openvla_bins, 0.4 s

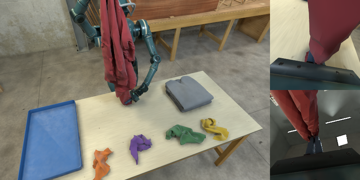R -128 -554 818, 33 60 -73, 94 -23 24, 4. L -81 109 1475, -77 60 20, -34 -66 67, 5. Base. Camera 1938, 0 -71 -70

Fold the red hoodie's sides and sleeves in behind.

115 136 131 130 126 127 0 152 93 110 122 126 126 0 128 128 128
